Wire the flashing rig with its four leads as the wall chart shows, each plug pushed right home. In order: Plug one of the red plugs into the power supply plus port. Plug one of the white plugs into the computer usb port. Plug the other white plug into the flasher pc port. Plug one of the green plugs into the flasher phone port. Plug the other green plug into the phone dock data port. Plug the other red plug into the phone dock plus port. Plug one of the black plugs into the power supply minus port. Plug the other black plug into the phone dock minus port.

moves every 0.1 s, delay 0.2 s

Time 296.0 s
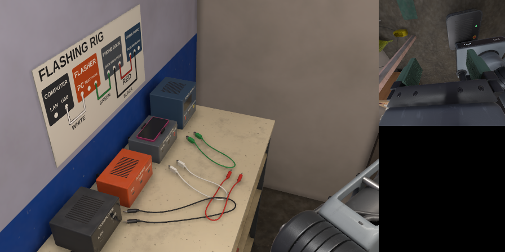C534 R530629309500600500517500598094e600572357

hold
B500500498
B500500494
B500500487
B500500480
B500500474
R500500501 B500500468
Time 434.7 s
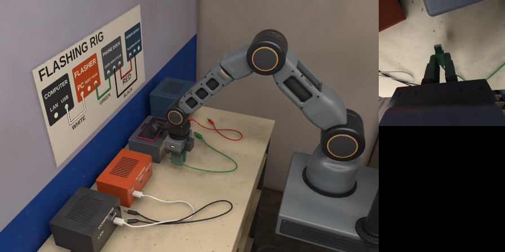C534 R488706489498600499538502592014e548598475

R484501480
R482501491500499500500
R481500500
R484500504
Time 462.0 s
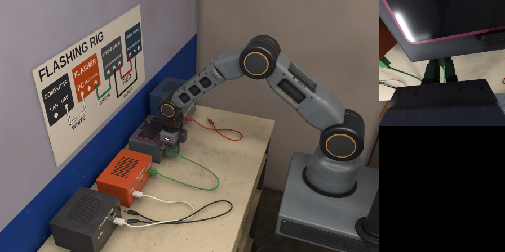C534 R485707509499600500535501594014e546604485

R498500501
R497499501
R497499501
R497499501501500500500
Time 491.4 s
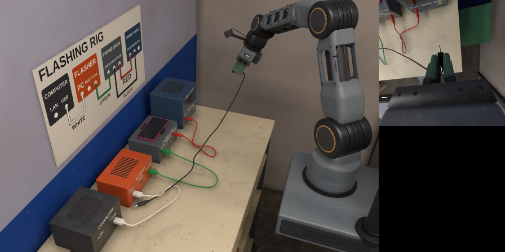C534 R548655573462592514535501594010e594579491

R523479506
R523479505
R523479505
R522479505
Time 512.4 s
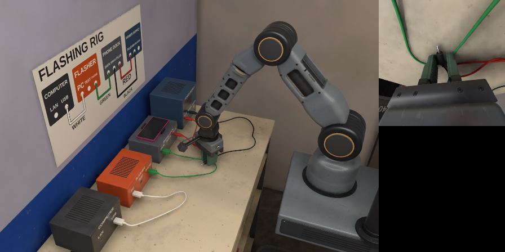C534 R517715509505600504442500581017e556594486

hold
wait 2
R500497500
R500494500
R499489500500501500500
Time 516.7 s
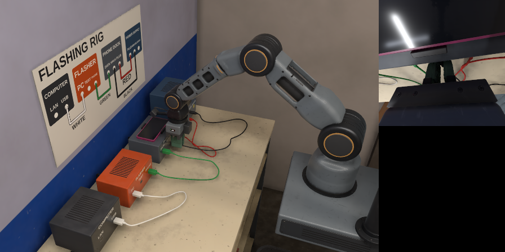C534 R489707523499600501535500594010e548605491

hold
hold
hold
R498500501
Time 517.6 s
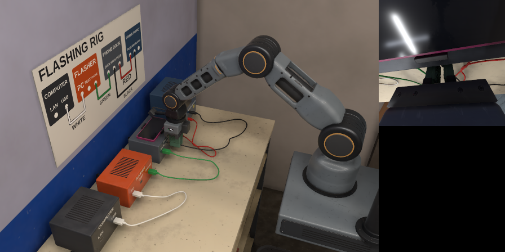C534 R488707523499600500535500594010e547606491

R493500503
R493500503
R494500503
R493500503
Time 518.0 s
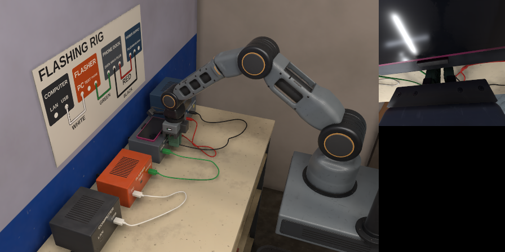C534 R486707524500600500535500594010e547607491

hold
hold
R493501503501500503500
hold
R492501503501500503500
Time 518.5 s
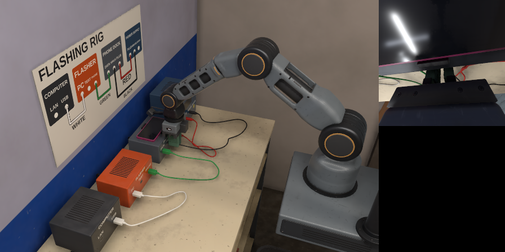C534 R486707524500600500535500594010e547608492

hold
hold
R493500503
R495500502501500502500
R496500502
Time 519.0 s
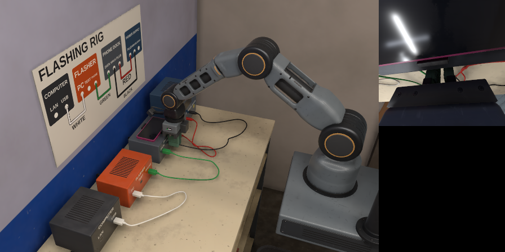C534 R486707524499600500535500594010e547607491

R498500501501500501500
R499500501
R500500500500500500500
hold
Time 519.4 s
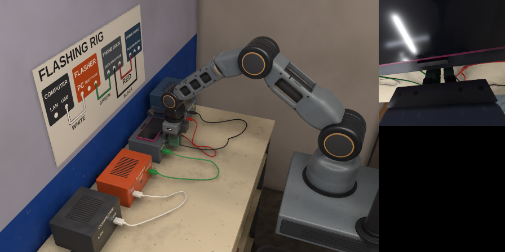C534 R486707524499600500535500594010e547607491

hold
R501500500
hold
hold
R501500499500500500520
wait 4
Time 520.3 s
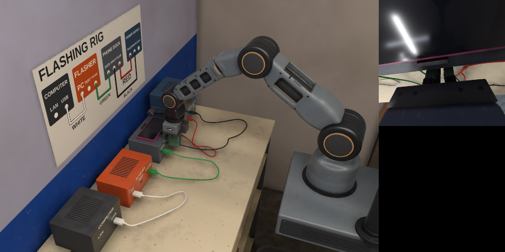C534 R487707523499600500535500594014e547607491

hold
hold
hold
R500495501
R501490501
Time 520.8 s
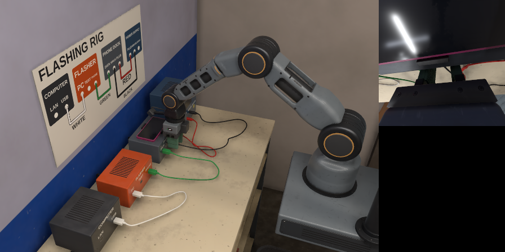C534 R487707523499600500535500594030e547607491

R502482500
R504476498500500500521
R508473495
R514473491500500500540
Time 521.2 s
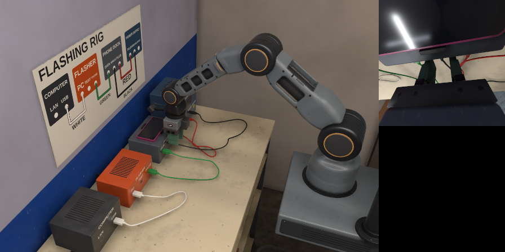C534 R488699523499600501535500594030e550603490

R519474487500500500540
R522476484500500500540
R522478483500500500540
R521480482500500500540
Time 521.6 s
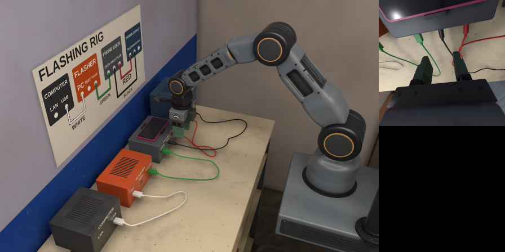C534 R496688517498600501535500594058e558592485

R520481481
R519482480500500501500
R520483478500500502500
R520484478500500502500
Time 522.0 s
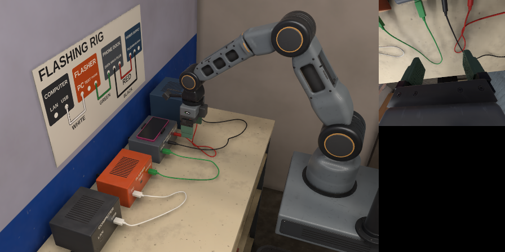C534 R505680509497600501535500594093e568584479

R518487479500500502500
R515491481501500502500
R511494487
R506496493
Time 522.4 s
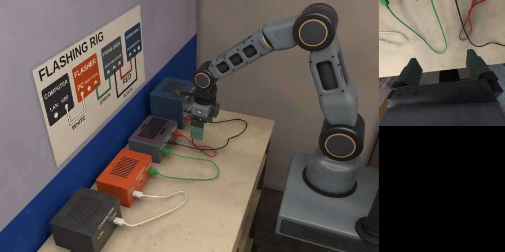C534 R511675501494600502535500594094e578578472

R502498497
hold
hold
R500500500
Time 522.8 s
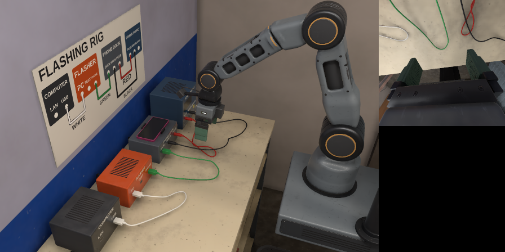C534 R513674499494600502535500594094e580577471

hold
hold
hold
hold
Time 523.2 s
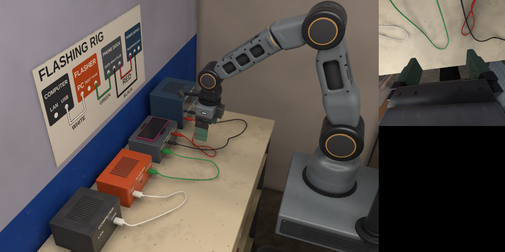C534 R513674499494600502535500594094e580577471

hold
hold
hold
hold
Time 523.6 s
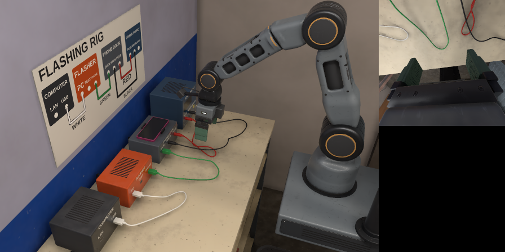C534 R513674499494600502535500594094e580577471

done
